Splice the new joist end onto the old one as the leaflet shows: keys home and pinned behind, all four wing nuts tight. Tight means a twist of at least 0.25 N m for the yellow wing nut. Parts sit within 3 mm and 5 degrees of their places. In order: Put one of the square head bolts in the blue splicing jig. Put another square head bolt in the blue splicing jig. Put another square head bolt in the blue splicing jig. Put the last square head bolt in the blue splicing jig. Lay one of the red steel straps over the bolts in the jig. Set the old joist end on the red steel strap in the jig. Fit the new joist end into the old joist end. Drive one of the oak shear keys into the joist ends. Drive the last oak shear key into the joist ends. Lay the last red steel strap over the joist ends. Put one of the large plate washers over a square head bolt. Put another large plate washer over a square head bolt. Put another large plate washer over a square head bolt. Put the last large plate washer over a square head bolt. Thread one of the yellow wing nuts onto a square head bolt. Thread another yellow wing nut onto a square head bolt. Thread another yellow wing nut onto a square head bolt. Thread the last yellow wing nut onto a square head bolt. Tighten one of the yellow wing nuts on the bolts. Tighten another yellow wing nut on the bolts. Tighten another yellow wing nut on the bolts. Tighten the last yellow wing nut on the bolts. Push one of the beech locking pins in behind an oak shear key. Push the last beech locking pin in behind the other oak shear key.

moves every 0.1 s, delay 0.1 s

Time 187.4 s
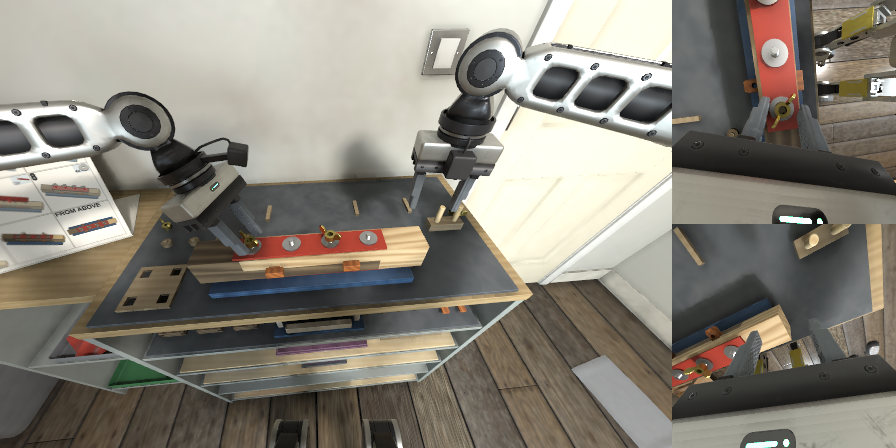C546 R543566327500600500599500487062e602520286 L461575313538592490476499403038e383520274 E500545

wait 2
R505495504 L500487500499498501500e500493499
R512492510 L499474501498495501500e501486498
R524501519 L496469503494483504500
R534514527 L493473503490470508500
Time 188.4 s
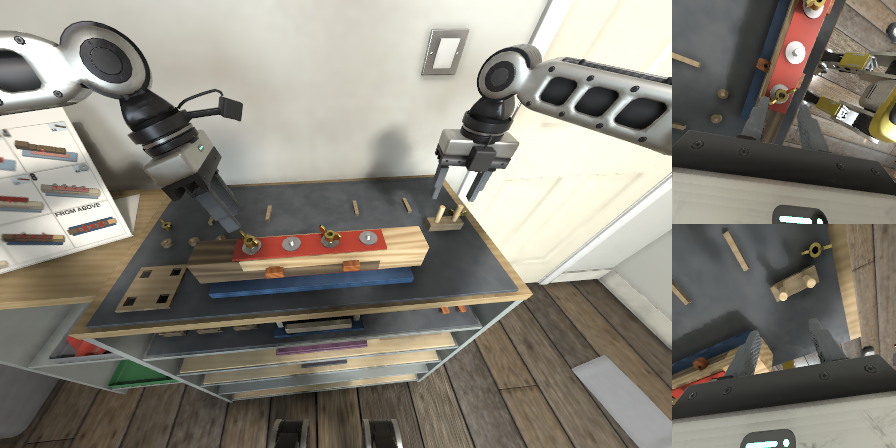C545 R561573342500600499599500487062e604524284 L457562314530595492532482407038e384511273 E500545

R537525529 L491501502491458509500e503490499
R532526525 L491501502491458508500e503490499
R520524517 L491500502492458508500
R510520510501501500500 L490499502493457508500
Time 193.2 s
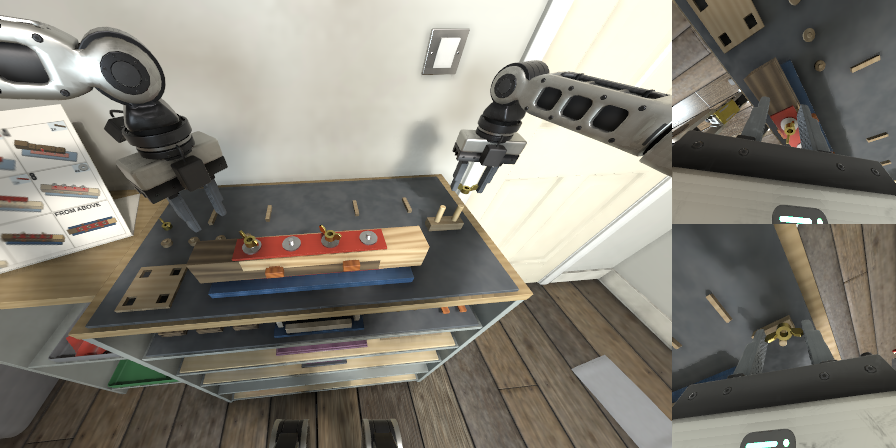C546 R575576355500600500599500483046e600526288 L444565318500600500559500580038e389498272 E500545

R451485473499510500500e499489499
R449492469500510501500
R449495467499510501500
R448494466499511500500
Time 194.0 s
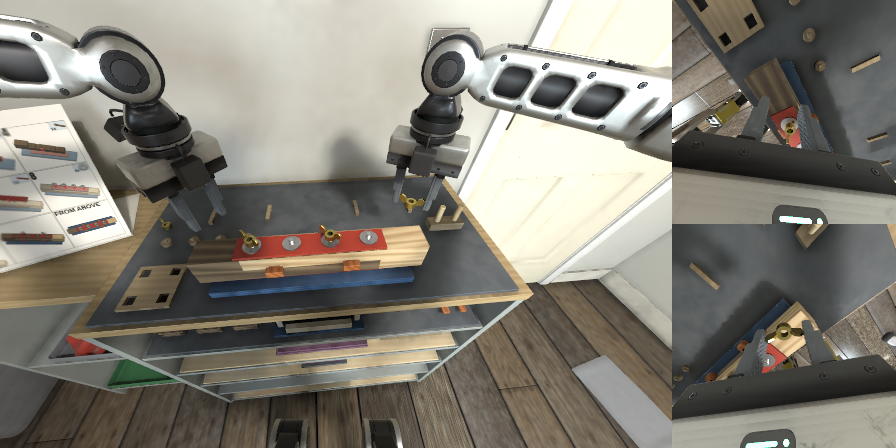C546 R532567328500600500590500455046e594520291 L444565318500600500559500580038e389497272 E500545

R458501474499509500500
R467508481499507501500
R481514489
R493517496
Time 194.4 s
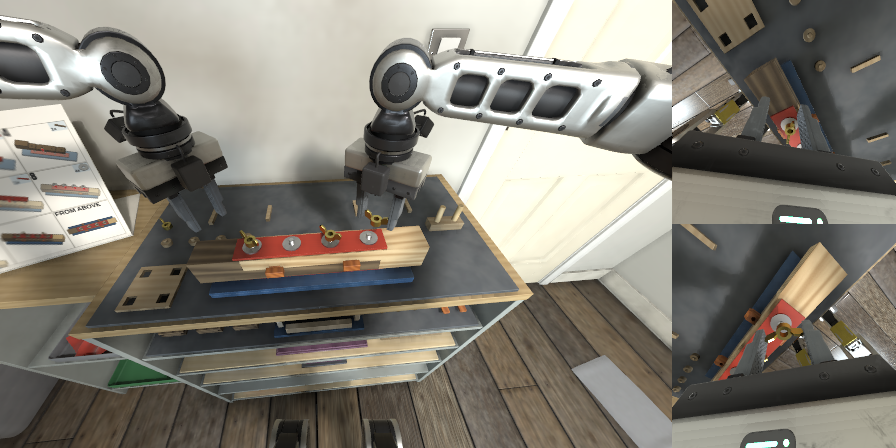C546 R515569318500600499584500445046e585518296 L444565318500600500559500580038e389498272 E500545

R499511499
R500504500
hold
hold
hold
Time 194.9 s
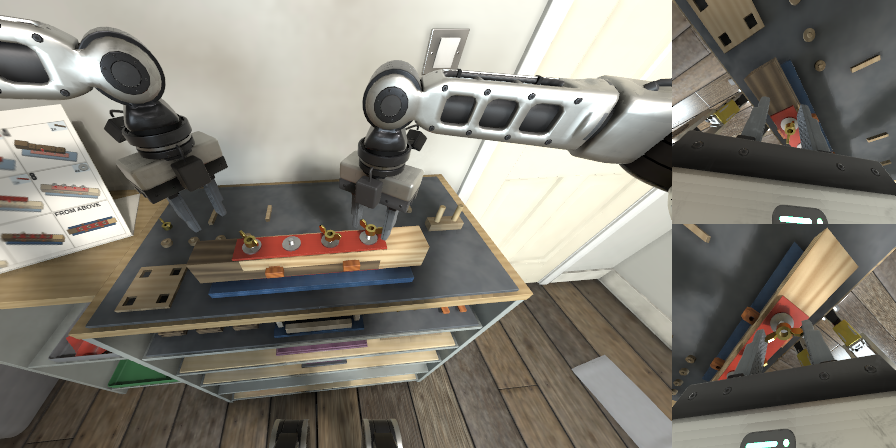C546 R515573318500600499584500445046e584520297 L444565318500600500559500580038e389498272 E500545

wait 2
R498502501
R497505501
R497507501
R499506501501502500500
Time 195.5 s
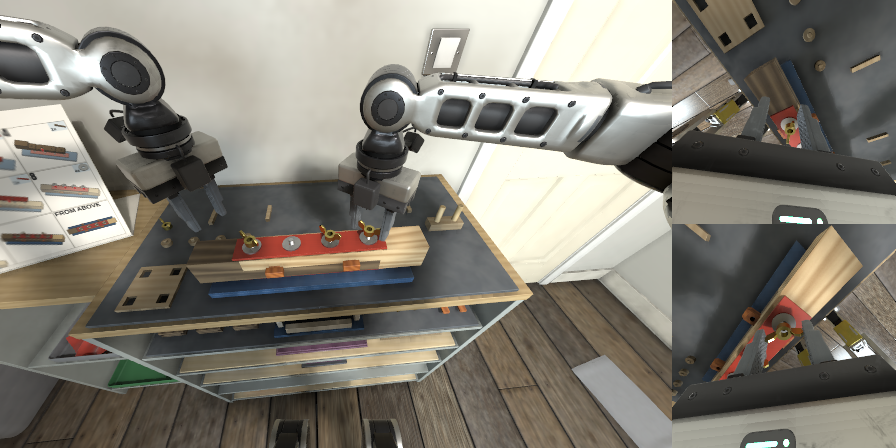C546 R514574318500600499584500445046e583521298 L444565318500600500559500580038e389498272 E500545

R499504501501512500500
R499502501501524500500
R499502501500535500500e499496500
R499502501500543501500
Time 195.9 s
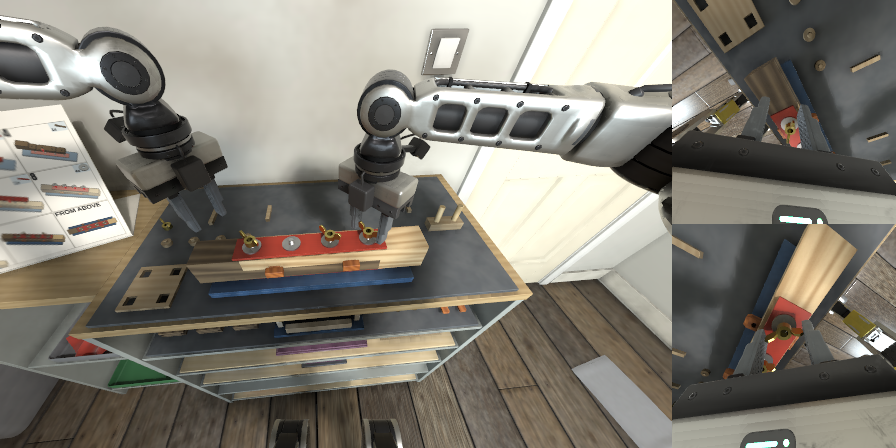C545 R514575318501600500568499427046e582522298 L444565318500600500559500580038e389498272 E500545

R499502501501546501500
R499502501501547501500
R499502501501547501500e501496499
R499502501501547500500
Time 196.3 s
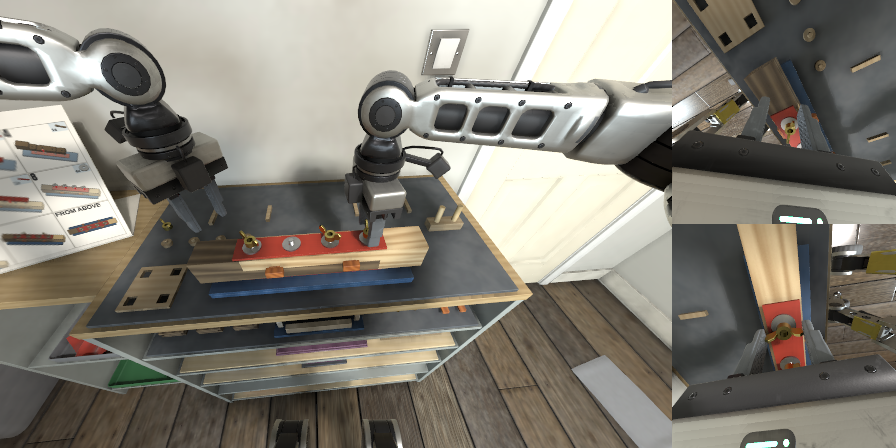C545 R514575318500600500508500400046e583520298 L444566318500600500559500580038e389498273 E500545

R499502501500547500500
R499502501500547500500
R499502500501547501500e501496499
R499502500501547501500
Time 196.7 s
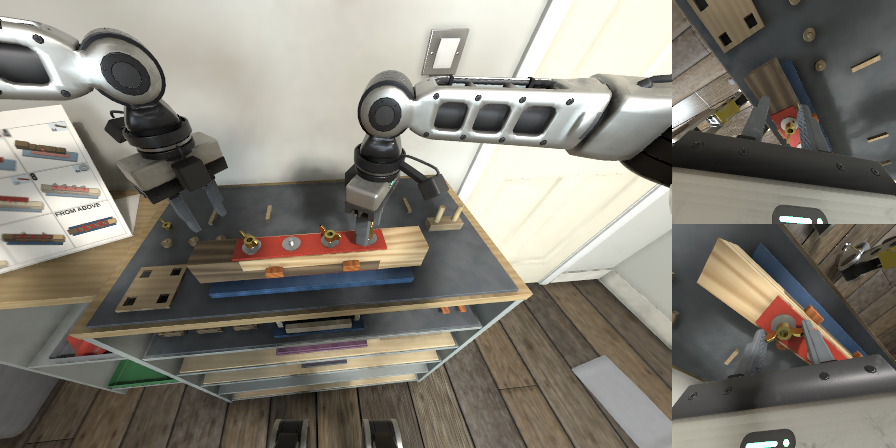C545 R513575319500600500443500418046e582519298 L444566318500600500559500580038e389498272 E500545

R499502500500548500500
R499502500500548500500
R499502500500547501500e500495499
R499502500500547501500
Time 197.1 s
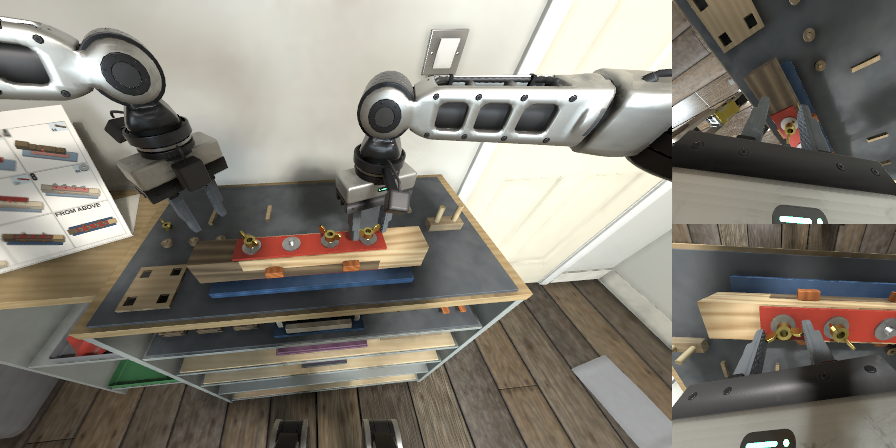C545 R513575319500600501404501474046e582518297 L444566318500600500559500580038e389498272 E500545

R498502501500547501500
R498502501500546501500
R499503500500539501500
R499503500500530501500e501497499
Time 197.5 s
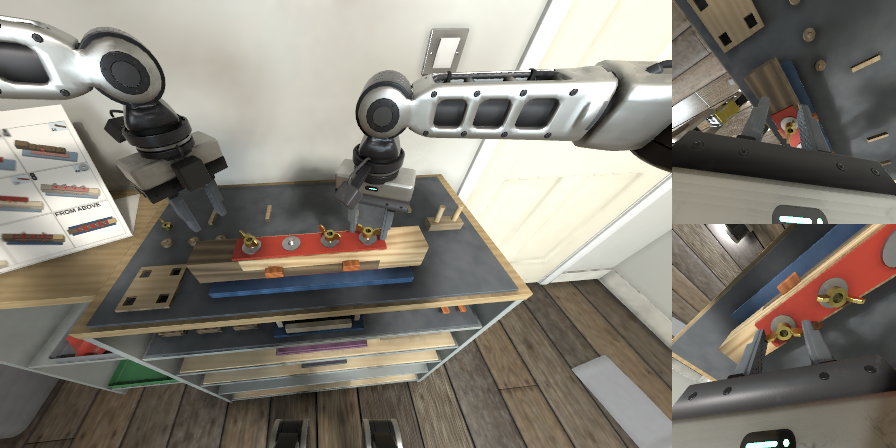C545 R513575319501600501408501539046e582516297 L444565318500600500559500580038e389498273 E500545

R499503500500518502500
hold
hold
hold
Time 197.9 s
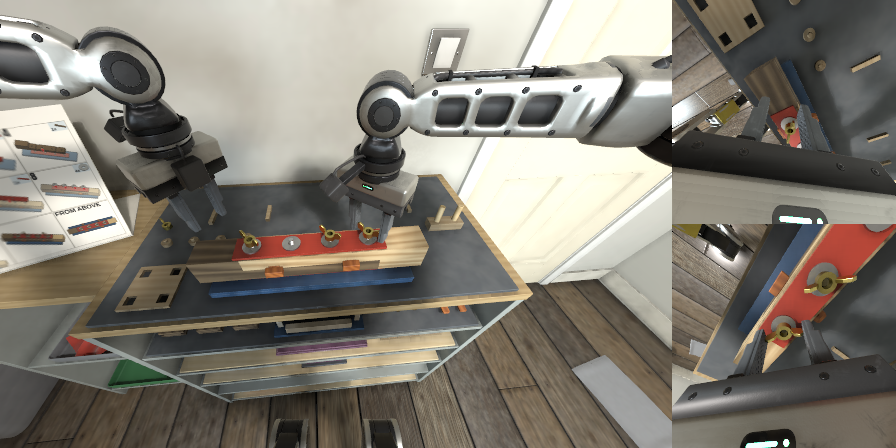C545 R514575319501600500418500558046e582514297 L444565318500600500559500580038e389498272 E500545

R498503501500500501514
hold
hold
hold
hold
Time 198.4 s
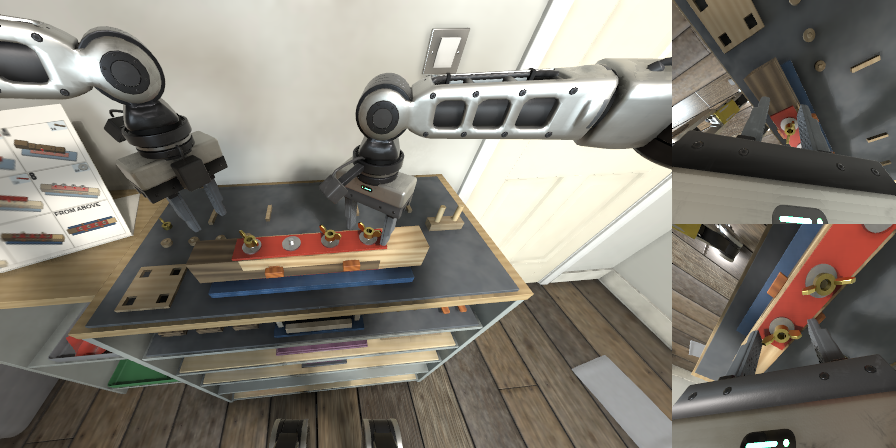C546 R513576319500600500418500558060e582515297 L444565318500600500559500580038e389497272 E500545

hold
R501487501500496500500 L495493503
R503475501500490500500 L488488507
R505474502500476500500 L475495515
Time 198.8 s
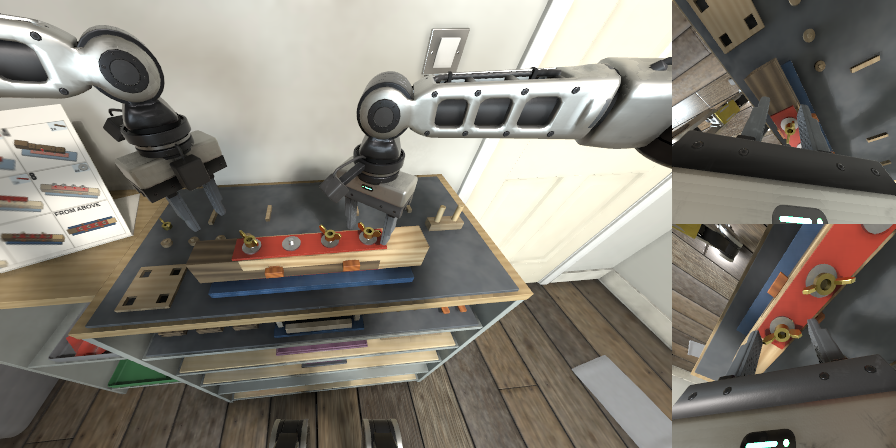C546 R513574319500600500417500556060e582514297 L443564318500600500559500580038e389497272 E500545

R506482502500462499500 L462507522e487519496
R507490503500456499500 L455518526e487522497
R507496503500455500468 L453523527e491518499
R507499504500454500500 L454524527e493520501
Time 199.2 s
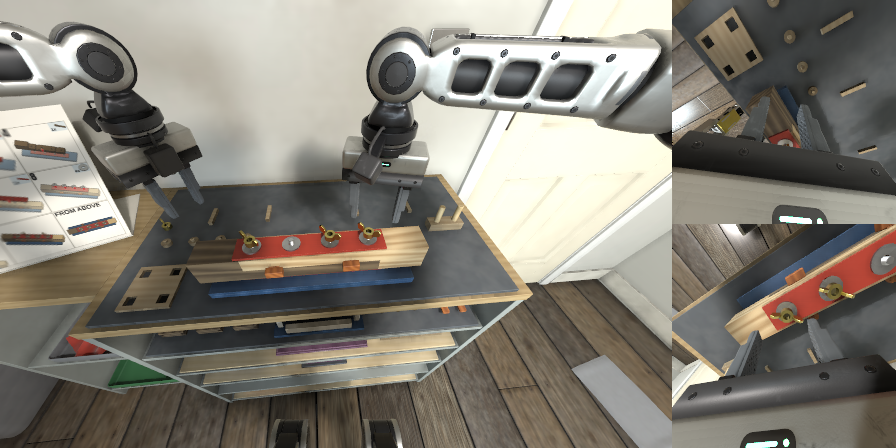C546 R516565320500600501401500511060e584512296 L429566326500600500559500581038e385504270 E500545

R508499504500454499500 L453524527e495521503
R507499504500454499500 L451524528
R506499503500454500500 L452524528
R507500502500455500500e505503498 L456525526
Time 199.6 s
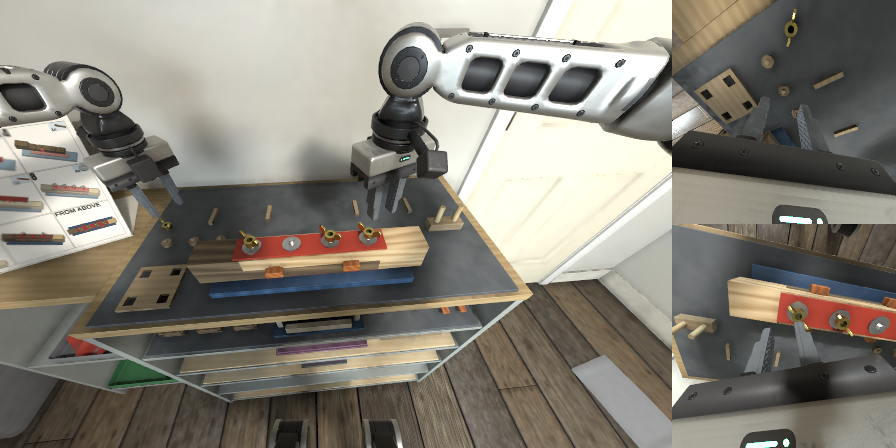C546 R519565321500600501416501446028e586515295 L408577338500600499559500581038e383512272 E500545

R507499502500455499500e504501498 L462526522501500500500
R507498502500454499500e503503499 L476523514
R507499503500454500500e503503499 L491519507
R508499504500455500500 L499510503
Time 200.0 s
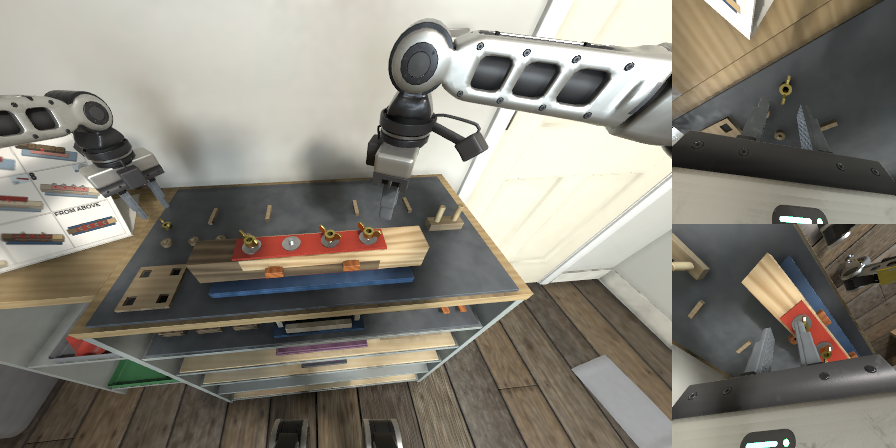C546 R522564322500600501469501405028e588516294 L392587347501600499559500581038e385518277 E500545

R508499504500455499500
R507499503500454499500
R506499503500454500500
R507499504499454500500e504502498
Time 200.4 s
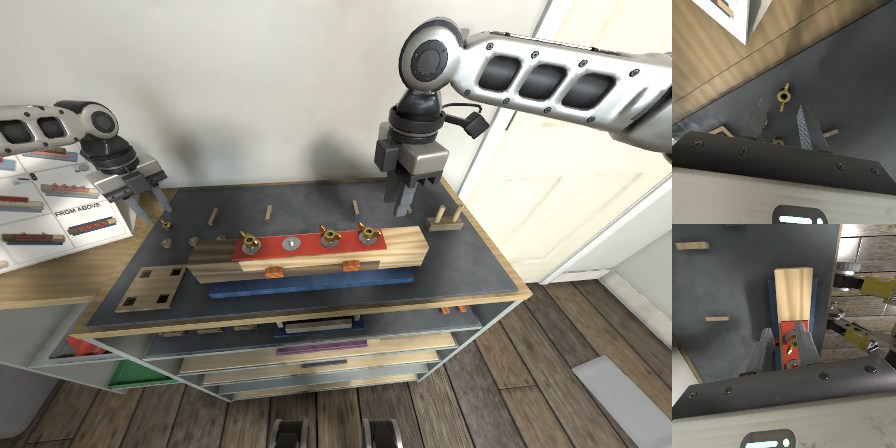C546 R525564324500600501535501406028e590518294 L392590348500600500559500581038e386519278 E500545

R508498504500454500500e503499498
R508498503500455500500 L500501500
R507498502500455500500
R507498503500454500500
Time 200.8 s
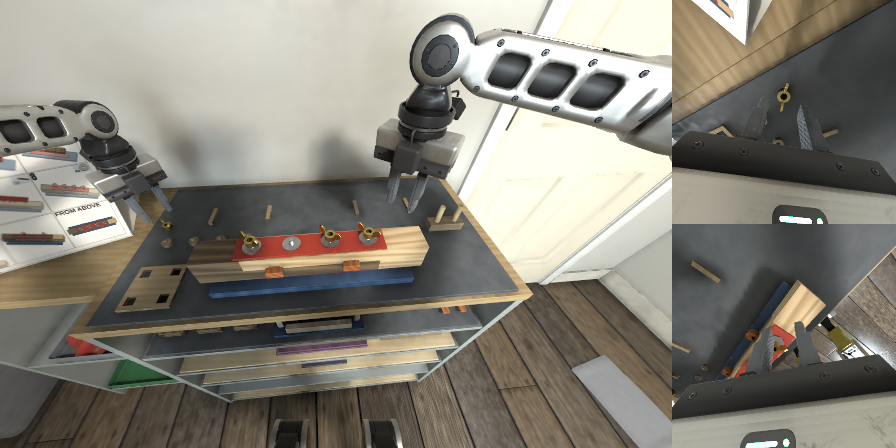C546 R528563325500600500586500449028e592519293 L392590348500600500559500581038e386519278 E500545

R507498504500454500500
R507499503500455500500e505501497
R507501503500456500500e505501497
R505507503500465500500
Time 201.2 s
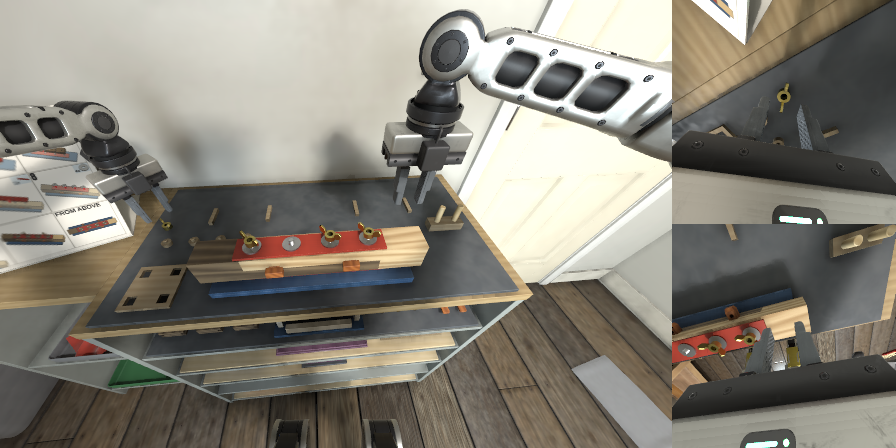C546 R531562327500600500599500514028e593520292 L392590348500600500559500581038e386519278 E500545

R504512503500477500500
R502509501500489500500
hold
hold
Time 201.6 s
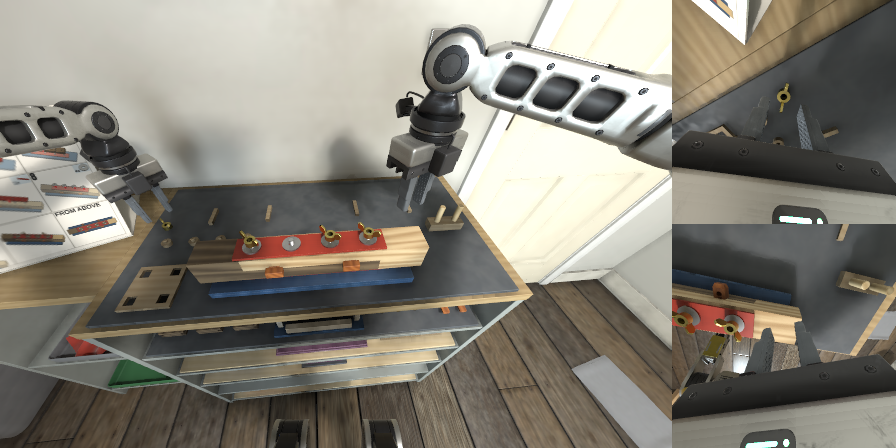C546 R533566327500600500587500550028e594523291 L392590348500600500559500581038e386519278 E500545

hold
R500500501 L500511499500499500500
L500522498500498500500
L500526498500498500500
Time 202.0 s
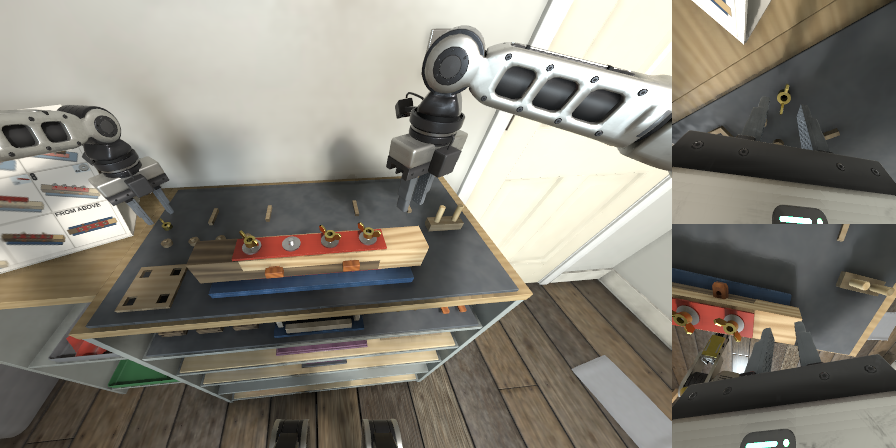C545 R533566328500600500587500550028e594523292 L392593348500600500558500581038e385520278 E500545

L500522499
L500513499
L500504500
hold
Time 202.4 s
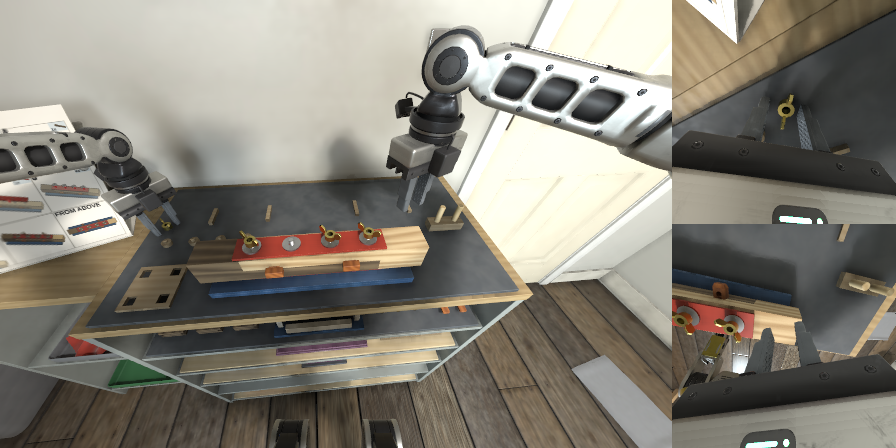C546 R533566328500600500587500549028e594523291 L392601347500600500557500582038e386523279 E500545

L500500500500500500462
hold
hold
hold
hold
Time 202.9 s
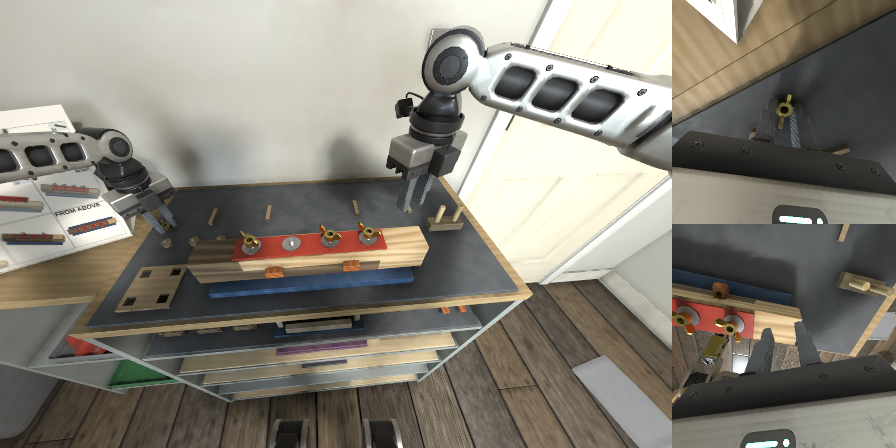C546 R533566328500600500587500549028e594523292 L392601347500600500557500582019e386523279 E500545

hold
L500492501
L500485501e501491501
L500481501
L501483500
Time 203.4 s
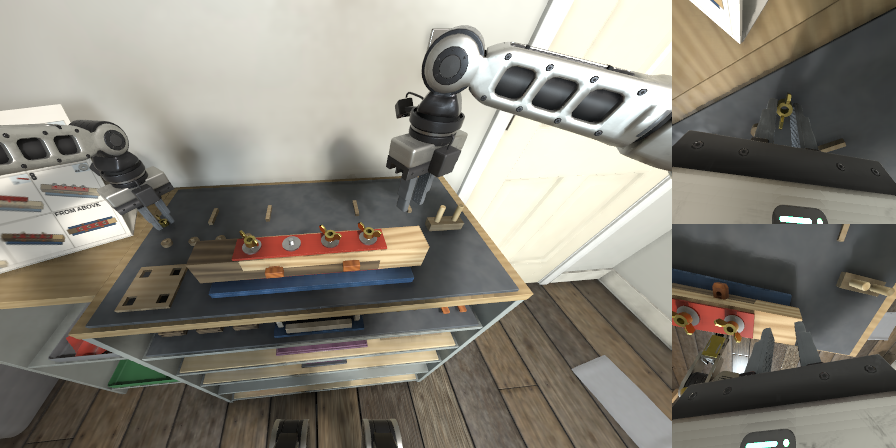C546 R533566328500600500587500549028e594523292 L392596347500600500557500582019e386521278 E500545

L501490500
L500497500
hold
hold
L502488499
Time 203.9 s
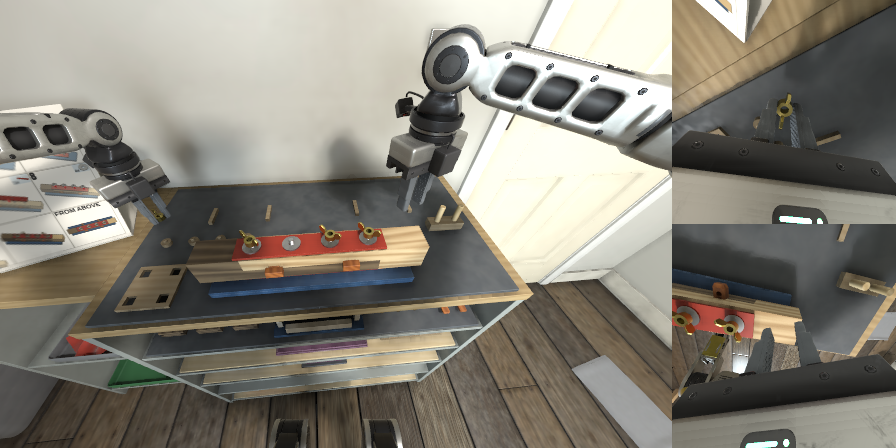C546 R533566328500600500587500549028e594523291 L392593347500600500557500582019e386519278 E500545

L507476498
L523471493
L540473486
L551476482500499501500e500483495
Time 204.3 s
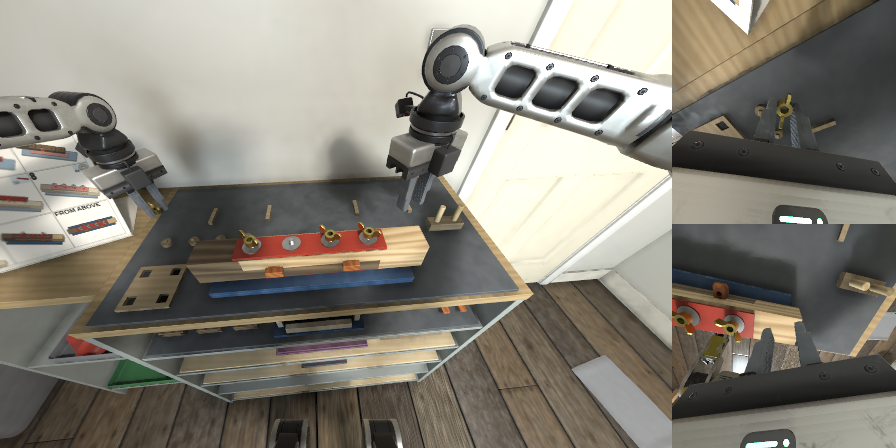C546 R533566328500600500587500549028e594523292 L397585346500600500557499582019e385516276 E500545

L555480479e502484497
L557484479e506487503
L558486479e510487507
L558487478499499499500e513486510
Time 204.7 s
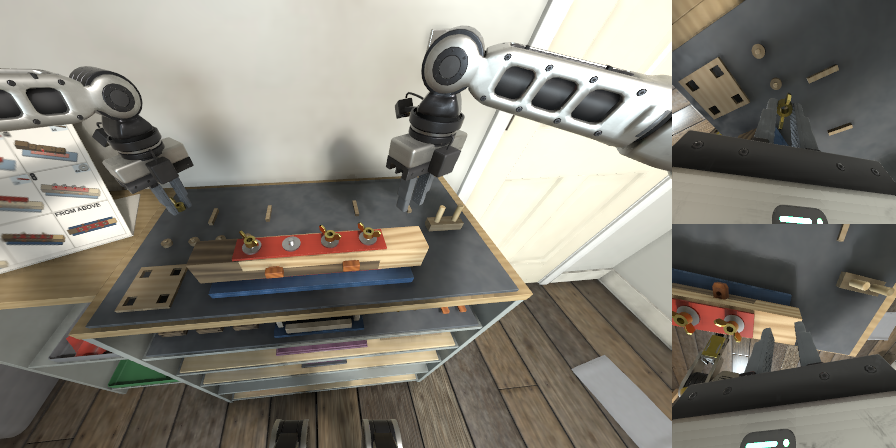C545 R533566328500600500587500549028e594523292 L419576337499600501557500582019e385510275 E500545

L557488477e515486511
L557488477500499500500e519484513
L557486478
L557485478
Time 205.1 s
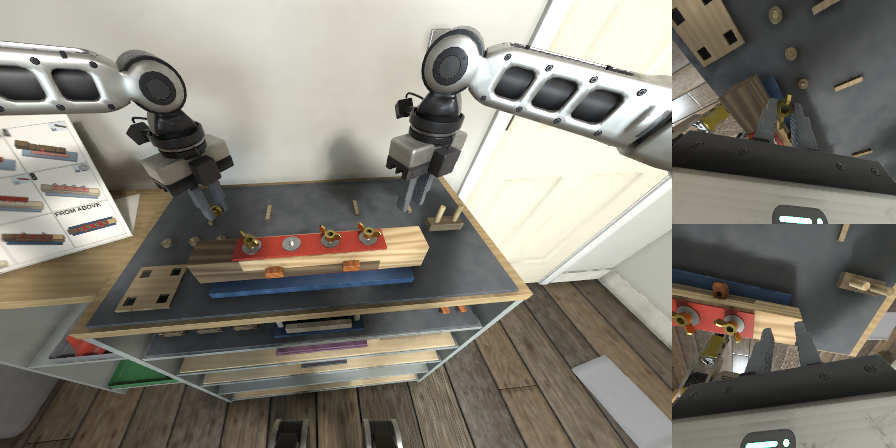C546 R533566328500600500587500549028e594523292 L444571328499600501555500583019e392503279 E500545

L557486478
L554490480e533484516
L548496484500499500500
L534506489
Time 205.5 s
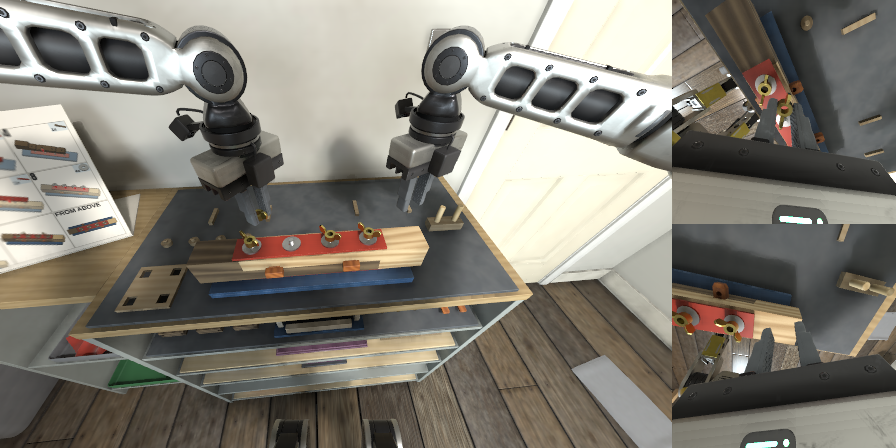C546 R533566328500600500587500549028e594523292 L468565318499600501555500583019e405497286 E500545

L521516494
L509521497
L503520499
L500512500
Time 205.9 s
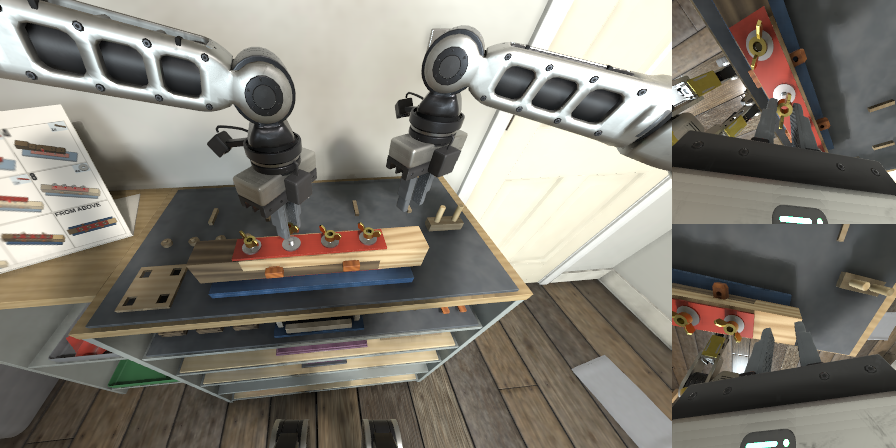C546 R533566328500600500587500549028e594523292 L479570315498600501555500584019e414497291 E500545

hold
hold
hold
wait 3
L500503500
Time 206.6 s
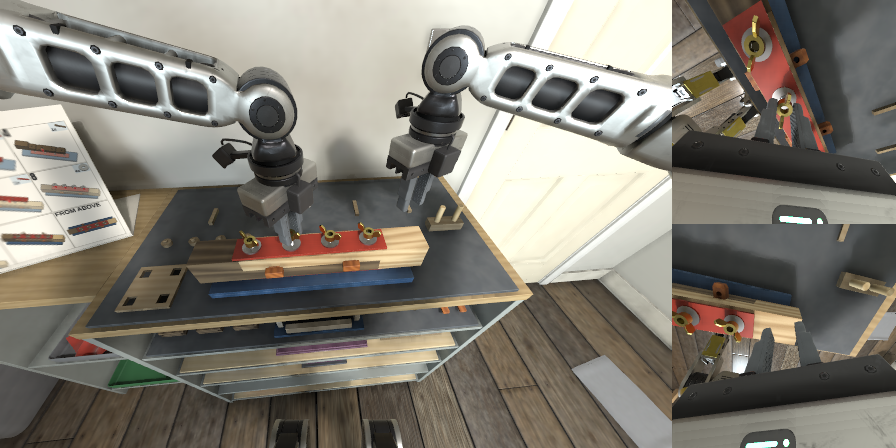C546 R533566328500600500587500549028e594523292 L479573315499600501555500584019e414498292 E500545

L500505500501500500500
L500507500
L500507500500502500500
L500505499500512500500
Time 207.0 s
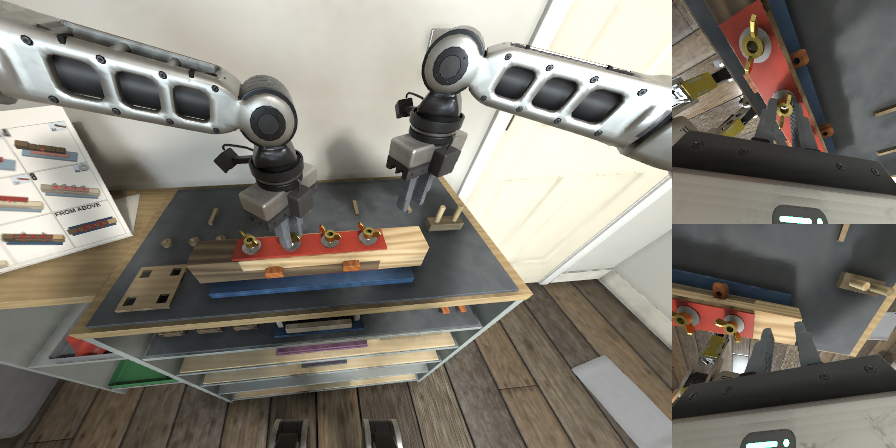C545 R533566328500600500587500549028e594523292 L479576315499600502555499584019e414499293 E500545

L499502499500523500500e498502500
L500502499500535500500
L500502499500543500500
L500502499500546500500
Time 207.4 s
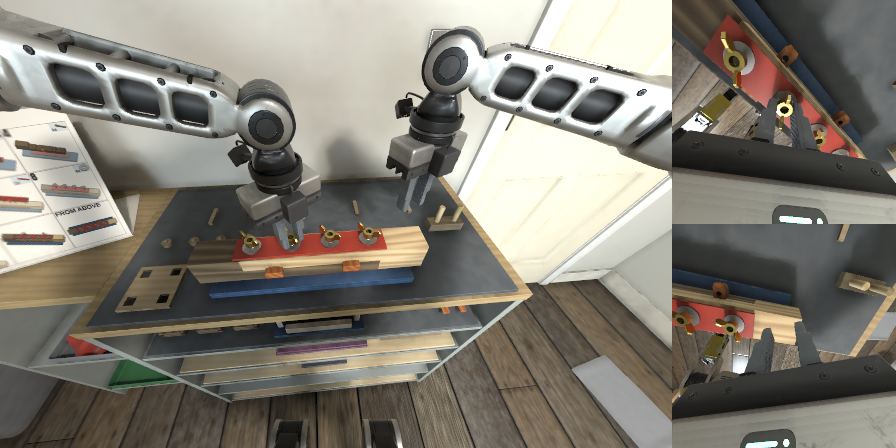C545 R533566328500600500587500549028e594523292 L478576315499600502583499556019e413501293 E500545

L500502500500547500500e496507501
L500502500500548500500
L500502500500547500500
L500502500500547499500e495507500
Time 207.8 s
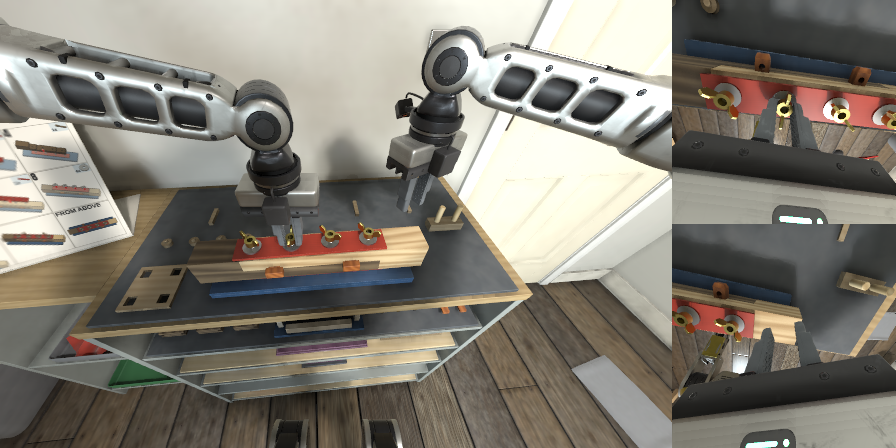C545 R533566328500600500587500549028e594523292 L478576315500600502600500491019e411504293 E500545

L500502500500547499500
L500502500500547499500
L500501501500548499500
L500502501500548499500e498508501
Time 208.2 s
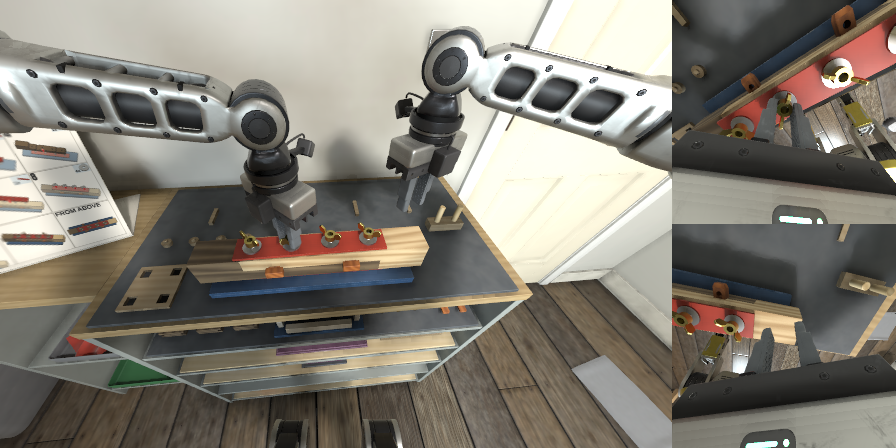C545 R533566328500600500587500549028e594523292 L478576315501600502571500430019e409507294 E500545

L500502501500547500500
L500502500500547500500
L500502501500547500500e499506501
L500502501500547500500
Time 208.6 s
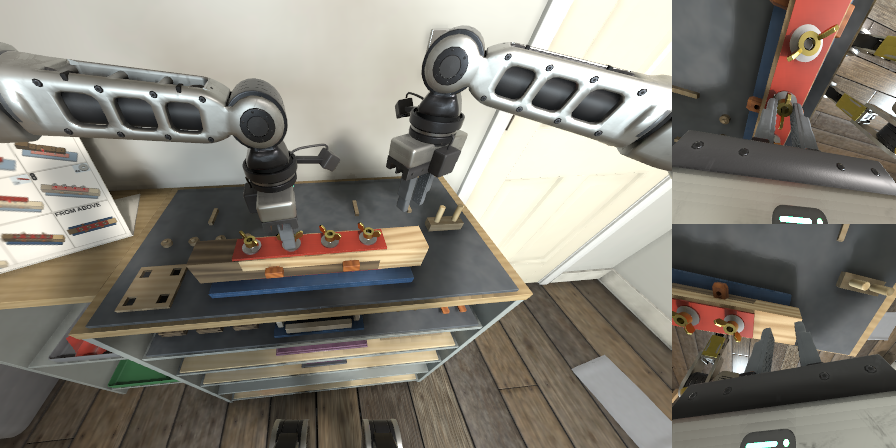C546 R533566328500600500587500549028e594523292 L477576315502600501510500401019e408510294 E500545

L500502501500546500500
R500500500 L500502501500540500500
L501502500500531500500e500502501
L501502500500518500500
